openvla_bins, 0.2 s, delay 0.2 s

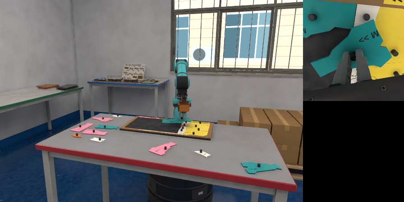R 196 104 1453, 2 98 21, 100 -2 -1, 11. Base. Camera 477, 0 -98 -21

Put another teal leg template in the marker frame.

118 132 130 129 147 131 0 128 128 128
